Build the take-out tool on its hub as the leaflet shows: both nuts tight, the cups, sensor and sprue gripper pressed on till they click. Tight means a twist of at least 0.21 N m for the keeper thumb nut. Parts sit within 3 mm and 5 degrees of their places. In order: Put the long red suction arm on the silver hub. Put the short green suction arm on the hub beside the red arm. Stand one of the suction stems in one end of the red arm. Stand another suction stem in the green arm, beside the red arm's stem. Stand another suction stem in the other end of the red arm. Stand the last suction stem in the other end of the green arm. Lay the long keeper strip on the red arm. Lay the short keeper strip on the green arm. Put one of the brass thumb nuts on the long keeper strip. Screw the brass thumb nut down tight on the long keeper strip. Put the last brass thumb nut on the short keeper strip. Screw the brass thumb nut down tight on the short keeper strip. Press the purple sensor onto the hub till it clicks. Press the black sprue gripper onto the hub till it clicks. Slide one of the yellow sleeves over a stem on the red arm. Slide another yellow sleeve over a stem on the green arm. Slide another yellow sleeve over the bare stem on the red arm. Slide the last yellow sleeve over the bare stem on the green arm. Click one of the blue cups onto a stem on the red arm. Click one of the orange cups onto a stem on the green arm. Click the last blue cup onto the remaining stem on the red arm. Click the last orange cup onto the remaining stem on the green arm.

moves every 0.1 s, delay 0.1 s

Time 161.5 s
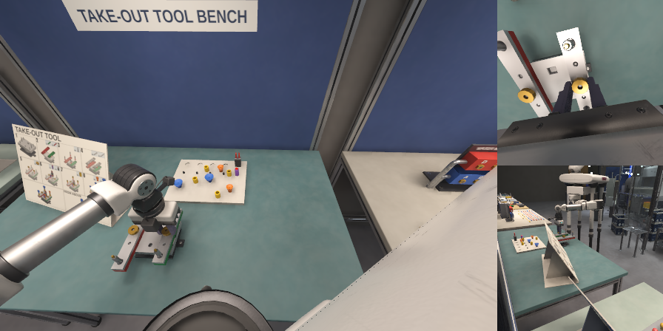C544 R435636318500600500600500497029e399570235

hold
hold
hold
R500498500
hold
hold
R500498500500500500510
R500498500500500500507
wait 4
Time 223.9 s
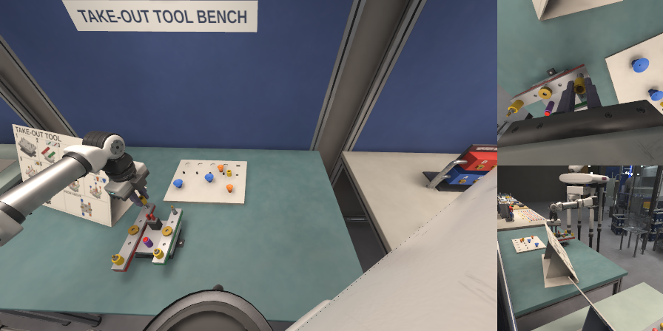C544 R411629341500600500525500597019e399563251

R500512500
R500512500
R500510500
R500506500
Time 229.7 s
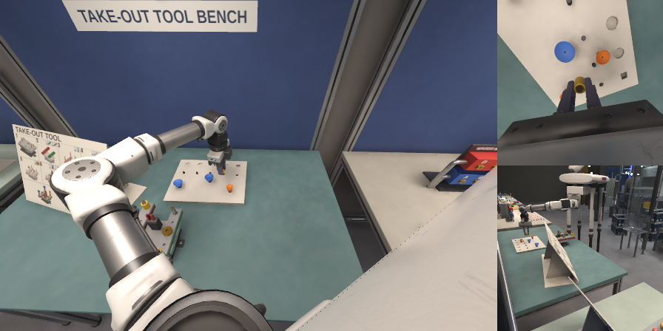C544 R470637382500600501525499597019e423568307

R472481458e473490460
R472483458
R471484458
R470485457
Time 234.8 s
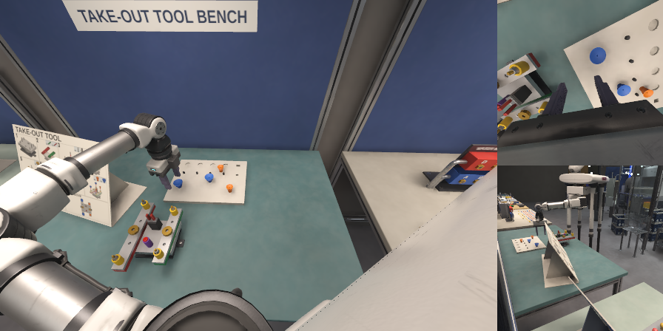C544 R429632366500600499524501597053e405564277

R493527526
R495522517
R497515510
hold
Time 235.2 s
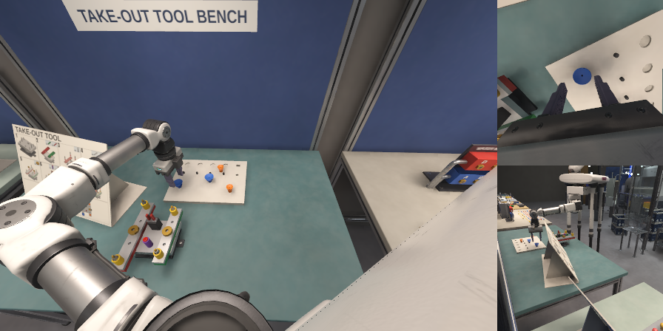C544 R426642375500600499524501597053e408571287

R500502501
hold
R500500500
R500503500
R499509502
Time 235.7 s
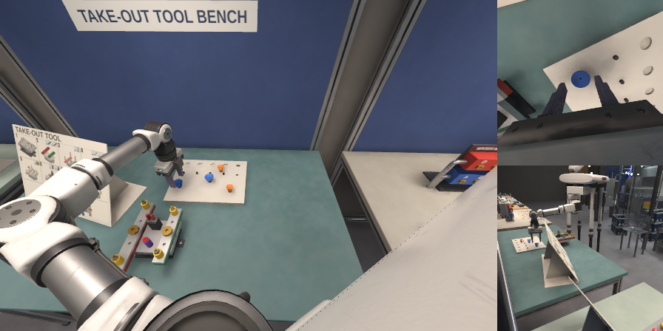C544 R426643376500600500524500597053e409572287

R499514502
R499514501
R500511500
R500505500
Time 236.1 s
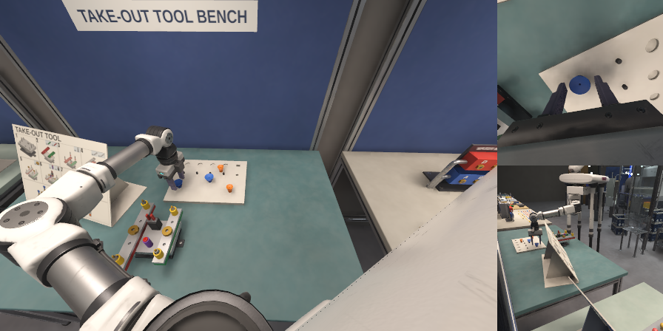C544 R426649376500600500524500597053e409575288

hold
hold
R500500500501500500460
R500500500501500500460
R500500500500500500460
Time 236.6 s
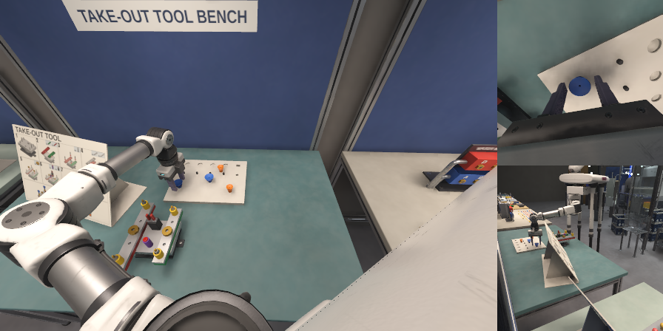C544 R426649376500600500524500597053e409576288

R500500500500500500460
R500500500500500500490
R500500500500500500490
R500499500500500500490
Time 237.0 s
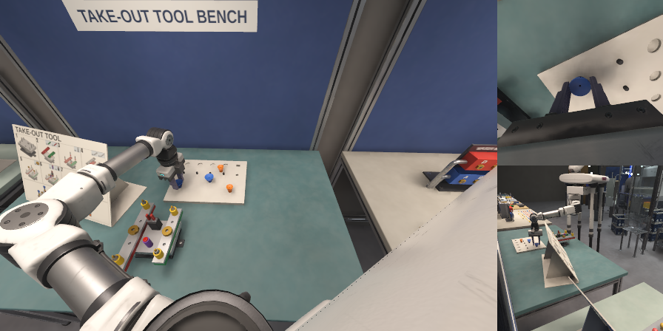C544 R426649376500600500524500597036e409576288

R500487500
R499473499
R498462491
R497457482
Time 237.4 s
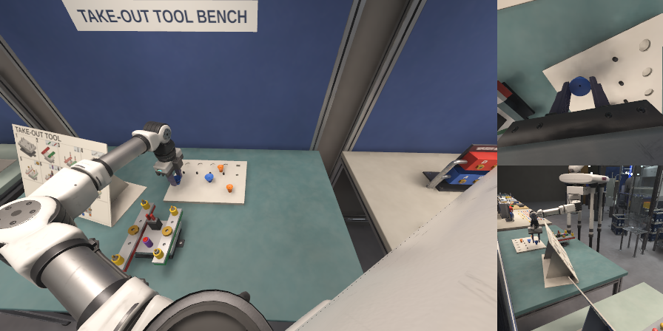C544 R426642376500600501524499597036e408573287

R495459472499500500500
R493465465
R492472459
R491477454
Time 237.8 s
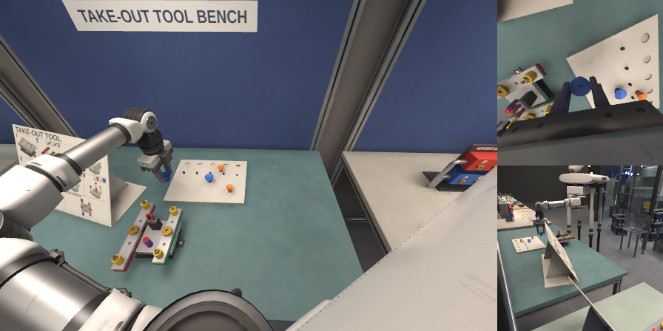C544 R423625363499600501525499597036e405562276

R491482452
R491485451
R490489450
R490492449
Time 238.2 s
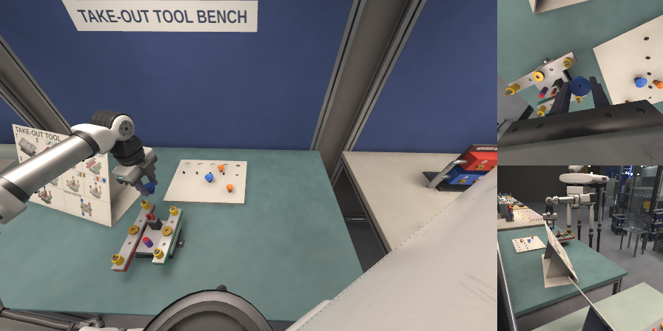C544 R419617342499600501525499597036e401557255

R490495449
R490497449
R490500449
R490503449
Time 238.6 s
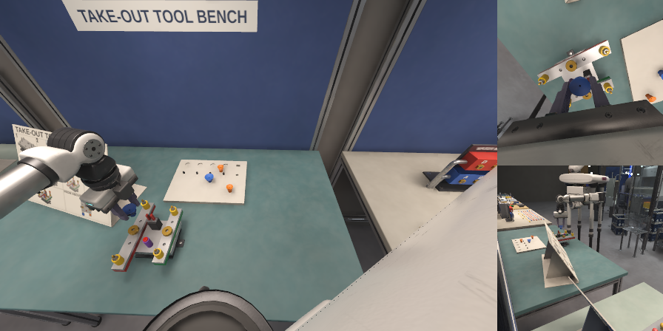C544 R414615320499600501525499597036e401555233

R491506452
R492509457
R494511469
R496512482
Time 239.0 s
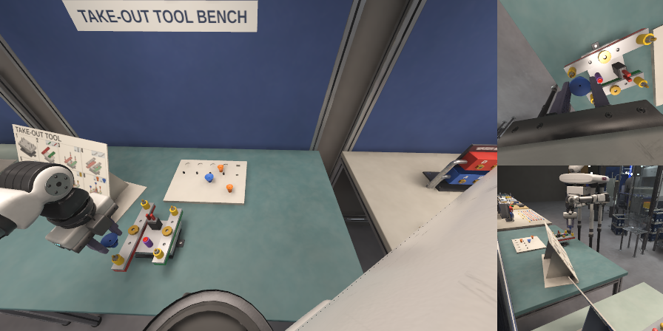C544 R410617301500600501524499597036e407558211

R498509492
hold
hold
R499502499
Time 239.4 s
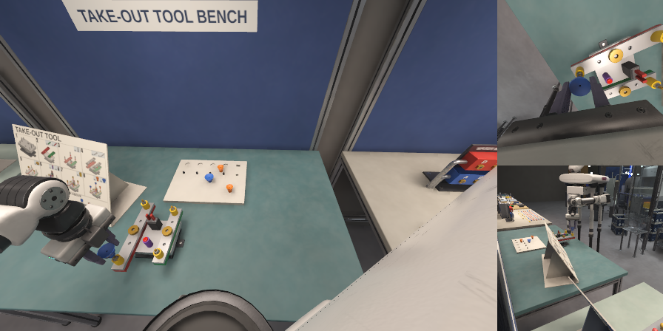C544 R409620297500600500524500597036e408560206

R498505499499500500500
R498507500
R499508500
R500508500
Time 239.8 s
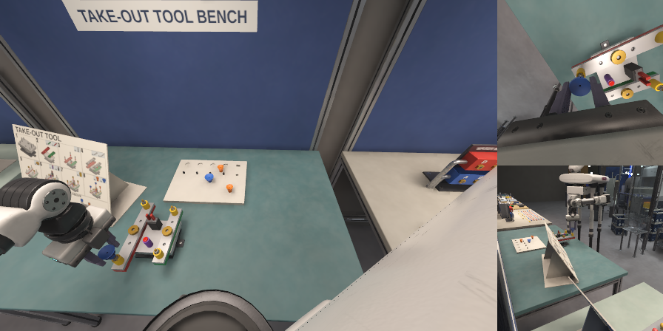C544 R408623297500600499524501597036e408561206

R500507500
R500507500
R500510500
R500511500500500499500
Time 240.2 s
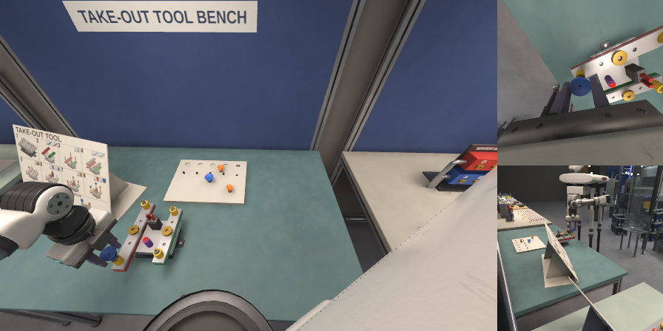C544 R408625297499600500524500597036e407562207

R500509500
R500504500
R500499500
R500498499
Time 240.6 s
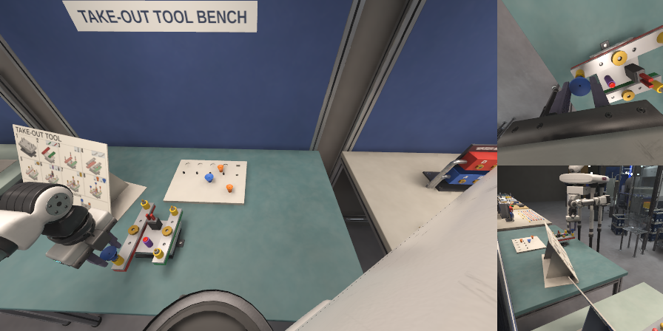C544 R408624297500600500524500597036e408562206

hold
hold
hold
R500500500500500500500
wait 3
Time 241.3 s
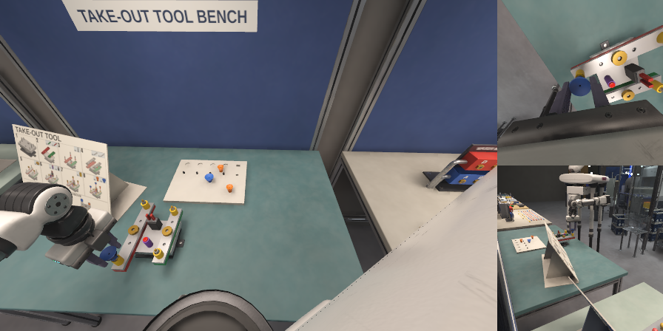C544 R408624297500600501524499597036e408562206

R500500500500500500514
hold
hold
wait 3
R501494500499500500500
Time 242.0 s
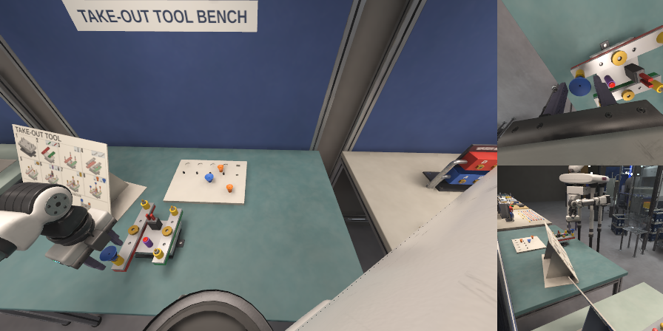C544 R408624297500600501524499597050e408562206

R502479501
R507469508
R519473521
R530484532
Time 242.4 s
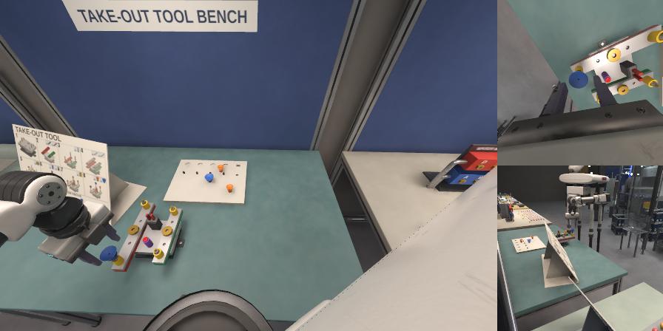C544 R410617299500600500524500597050e408558208

R535495537
R536503538
R536508538
R535511538
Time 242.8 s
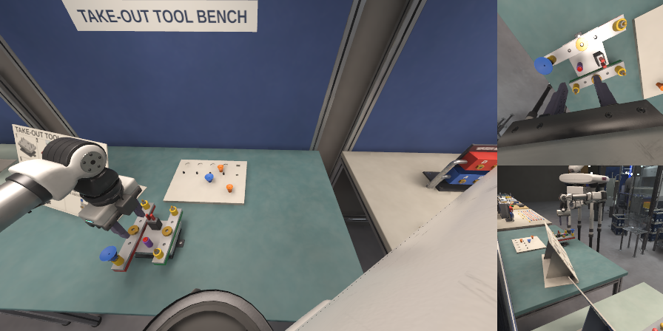C544 R424613314500600500525500597050e403553225

R535513538
R535514537
R535515537
R535516537
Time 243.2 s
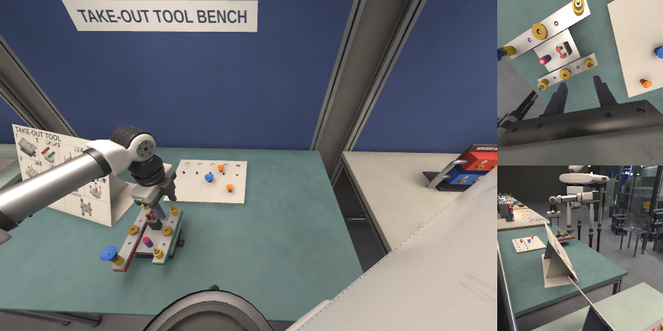C544 R440618330500600499524501597050e401553248

R534517537
R534518537
R534519536
R533520536
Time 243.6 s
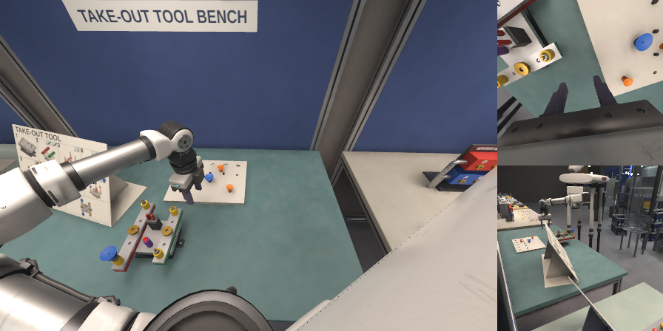C544 R456626346500600499524501597050e405556272

R533521536
R532521535
R530521533
R525519528
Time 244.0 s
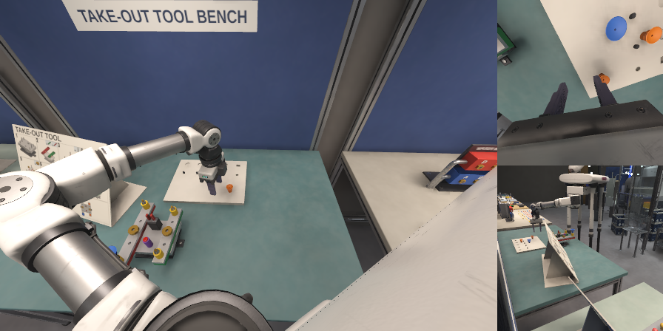C544 R470635361500600499524501597050e413561292

R518516519
R510511511
R504505504
R501501501
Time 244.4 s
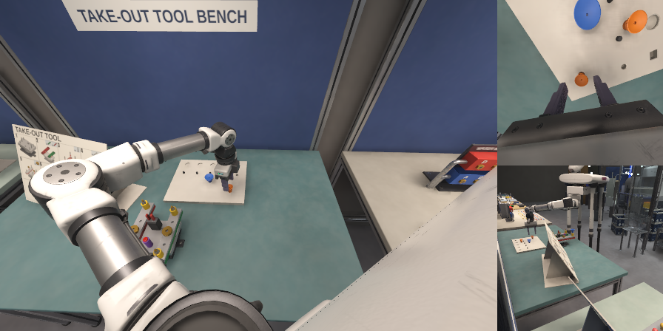C544 R479642370500600499524501597050e420566303

hold
R500500500
R500503500
R501510500501500500500
R501515500
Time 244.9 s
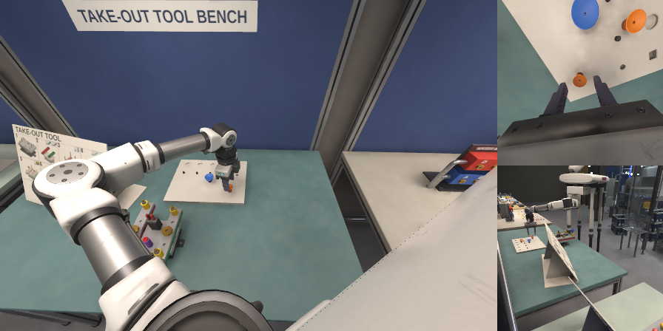C544 R479643370500600499524500597050e420567303

R500514499
R500510499
hold
hold
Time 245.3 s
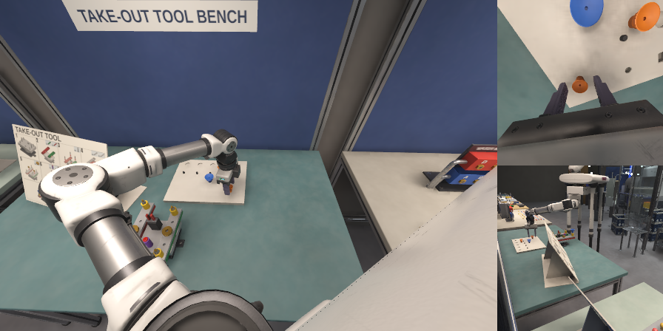C544 R479649370500600500524500597050e420569304

hold
R500500501500500500460
R500500501500500500460
R500500500500500500460
R500500499500500500460
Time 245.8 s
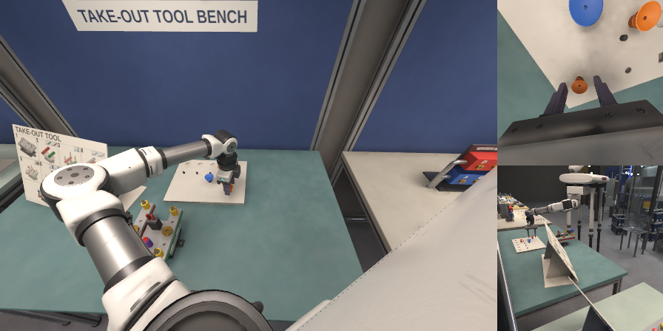C544 R479649370500600500524500597046e420569304

R500500500500500500469
hold
R499495499
R497481495
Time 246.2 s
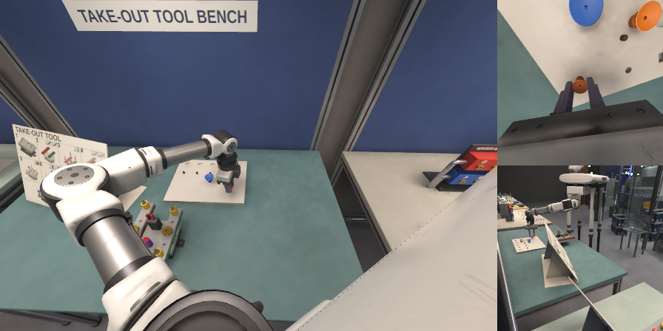C544 R479649370500600500524500597026e420569304

R492471488
R484470475
R477474464
R474478458
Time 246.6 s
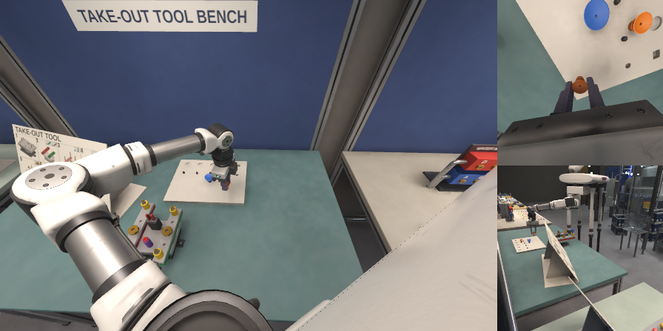C544 R476639365500600501524499597026e416563297

R473482457
R473484457
R473485456
R473486455
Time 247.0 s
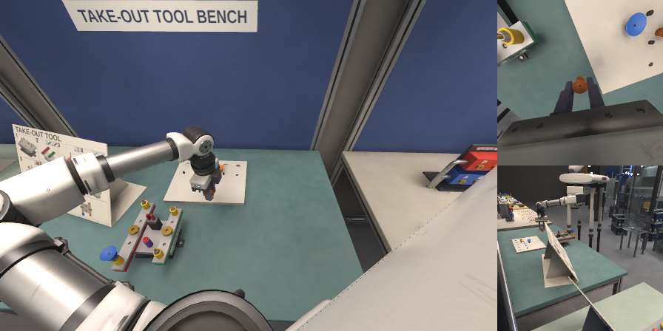C544 R464630347500600501525499597026e406557277

R472486456
R472487456
R473489456
R473490456
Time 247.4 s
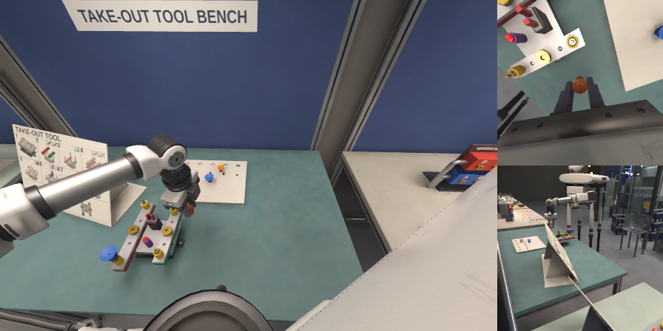C544 R451624328500600501525499597026e402553252

R473491456
R474493459
R478496465
R484500475
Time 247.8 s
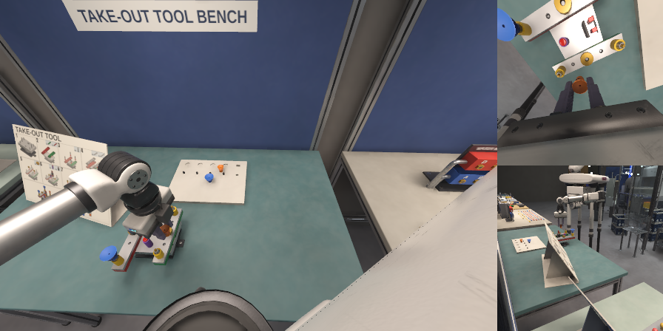C544 R439620309500600501525499597026e403553225

R490502485
R496502493
hold
hold
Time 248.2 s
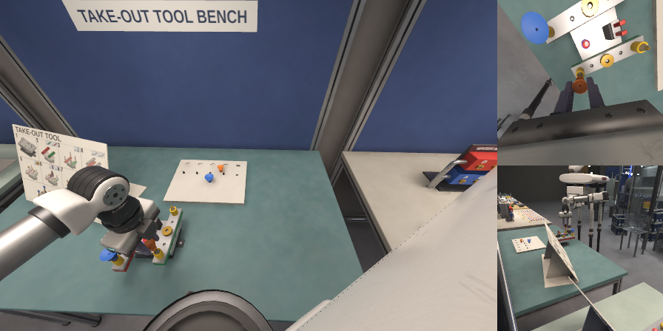C544 R434620301500600501525499597026e406555215

R500502501499500500500
R500505502
R501507501
R501508500
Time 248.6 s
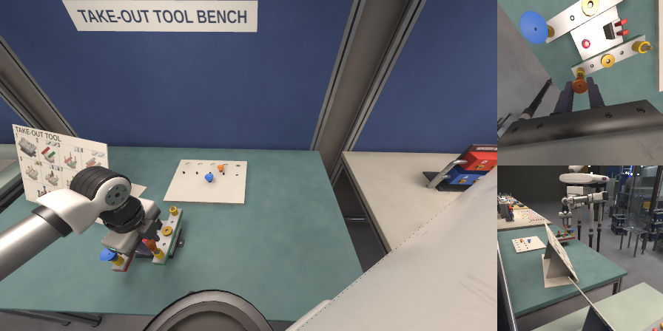C544 R434621302500600500525500597026e406555216

R500507500
R500507500
R500508500
R500509500
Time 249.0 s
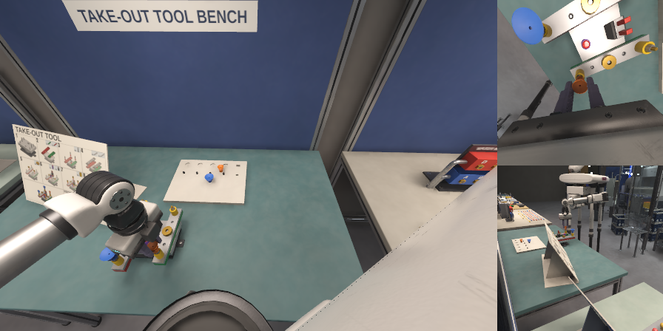C544 R435624302500600500525500597026e405556216

R500510500
R500508500
R500503500
R500499500
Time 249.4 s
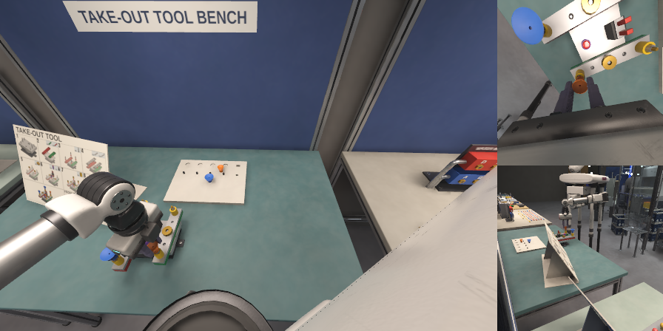C544 R434624302500600500525500597026e405556216

R500498500
hold
hold
R500500500
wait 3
R500500500500500500527
hold
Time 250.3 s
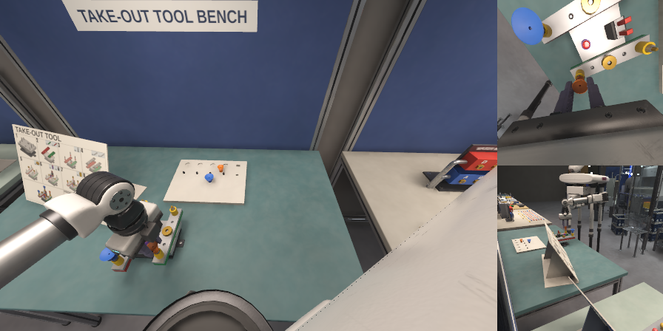C544 R435624302500600500525500597026e405556216

hold
hold
hold
hold
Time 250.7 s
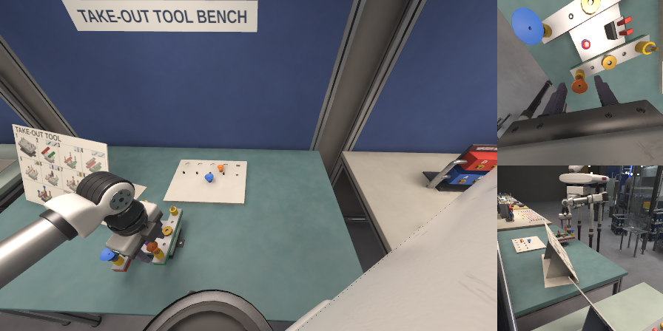C544 R435624302500600500525500597053e405556216

R501494501
R501481504
R503473514
R507478530
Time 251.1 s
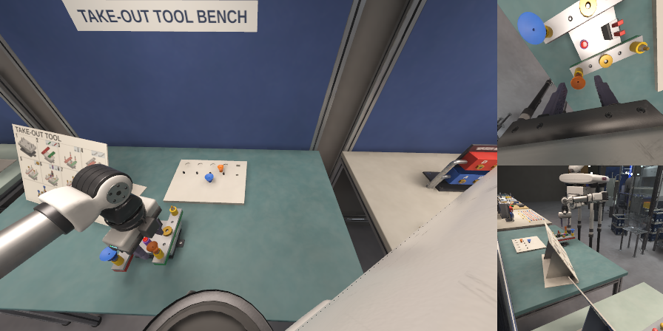C544 R435619303500600500524500597053e406554217

R510488542
R512498548
R512505549
R512510548
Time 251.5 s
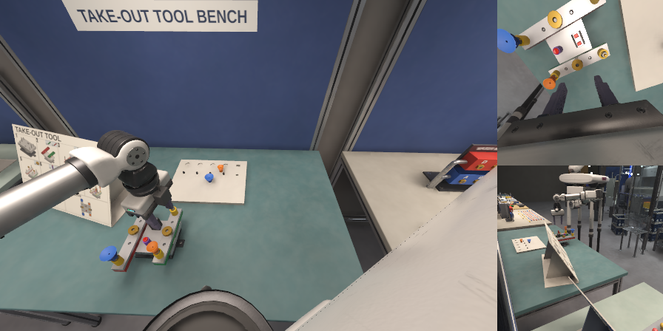C544 R440615321500600499525501597053e403550235

R511514547
R511516547
R512517547
R512518546
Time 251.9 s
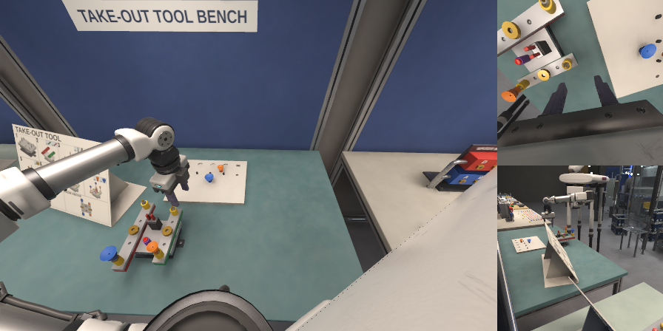C544 R445621342500600499524501597053e403552259

R511519546
R510520546
R510521545
R510523544
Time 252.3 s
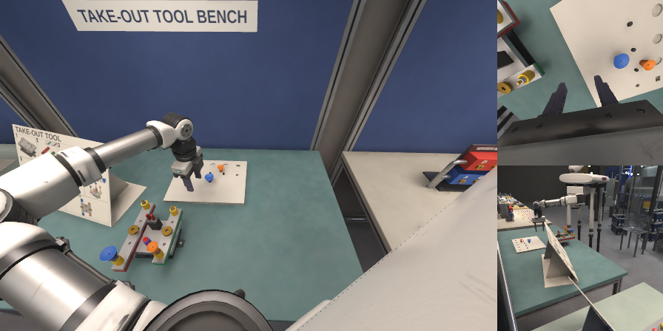C544 R451629362500600499524501597053e407558280

R510523543
R509523540
R508521532
R505517522
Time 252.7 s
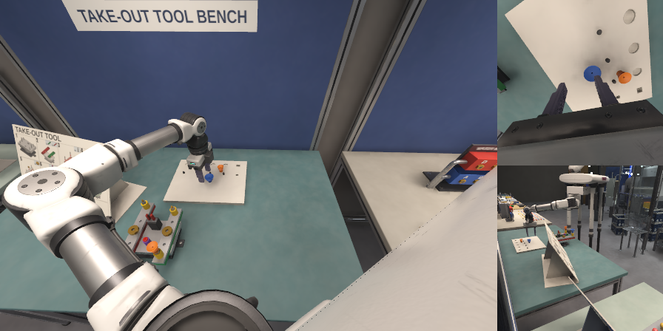C544 R455639379500600499524501597053e416565297

R502512513
hold
R500502501501500500500
hold
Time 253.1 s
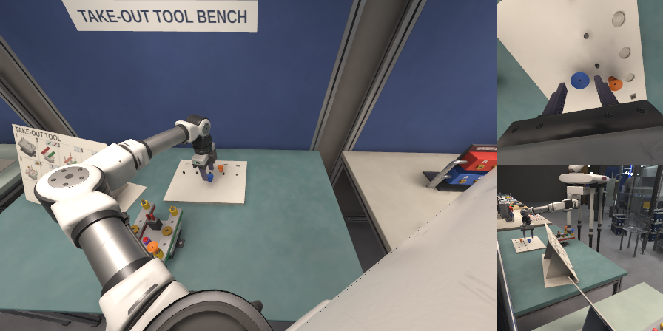C544 R457643384500600499524501597053e419569303

hold
R500507500
R501514500
R501515500
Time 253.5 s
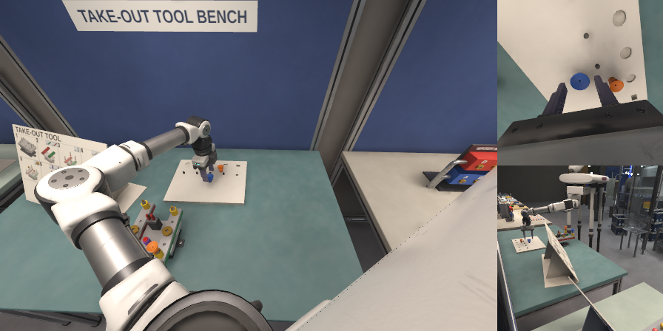C544 R457645384500600500524500597053e419570303

R500511500
R500506500
hold
hold
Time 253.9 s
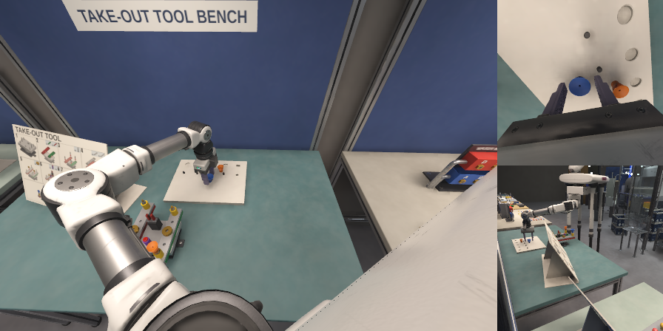C544 R457649384500600500524500597053e419572303

hold
R500500500501500500460
R500500500501500500460
R500500499500500500460
R500500500500500500460
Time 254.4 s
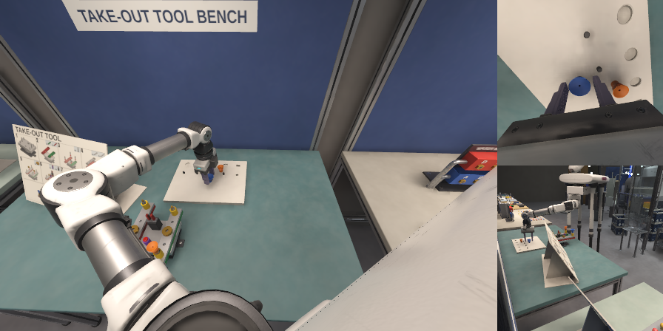C544 R457649384500600501524499597040e419572303

R500500500500500500490
R500500500500500500490
R499492500500500500490
R499478500
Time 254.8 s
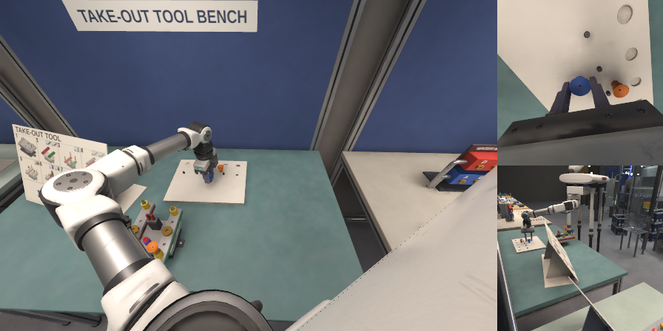C544 R457649384500600500525500597036e419572303

R494467494
R483465483
R473469474499500500500
R468475470
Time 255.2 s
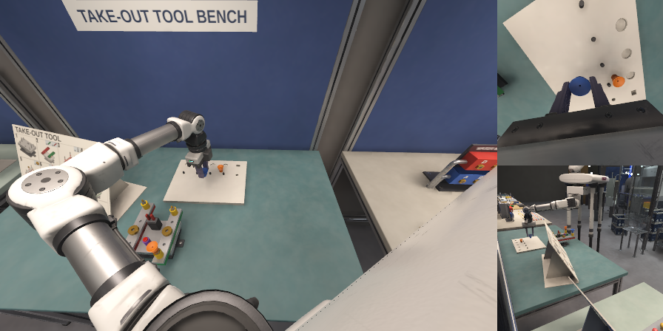C544 R452635379500600501524499597036e416565298

R466480468
R465483467
R465483467
R465485466
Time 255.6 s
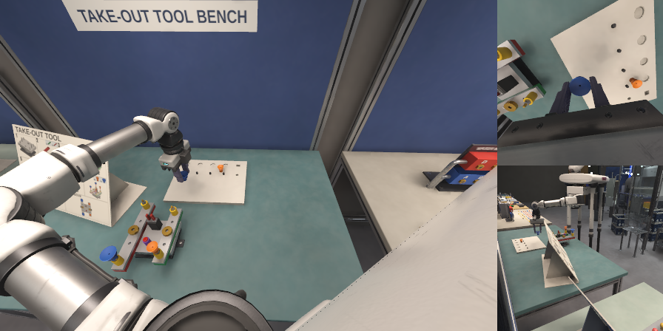C544 R437626366500600501525499597036e408559282

R464487466
R464488466
R465490467
R467493469
